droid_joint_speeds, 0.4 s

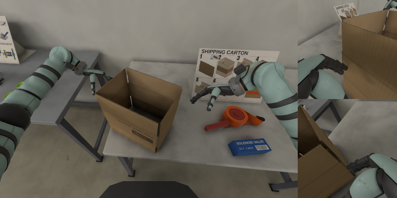R joints 30 53 -9 109 129 -104 88, 411 -193 243, -53 69 -49, 81 23 -54, 81, tips 13 -11 103, 18 88 105, 3 90 105. L joints 59 43 -32 56 143 -110 15, 534 204 200, -58 -35 -73, -60 79 10, 81, tips 13 11 103, 18 -88 105, 4 -89 106. Torso joints 276. Base. Head 0 45. Camera 122 -1 620, 64 0 -77, 0 -100 0

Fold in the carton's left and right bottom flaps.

[-0.08, -0.24, 0.26, 0.16, -0.13, -0.14, -0.89, 0.00, 0.000, 0.000, 0.000, 0.000, 0.000, 0.000, 0.000, 0.000, 0.000, -0.04, 0.04, 0.13, 0.15, -0.03, -0.05, -0.37, 0.00, 0.000, 0.000, 0.000, 0.000, 0.000, 0.000, 0.000, 0.000, 0.000, 0.001, 0.000, 0.000, 0.000, 0.00, 0.00]
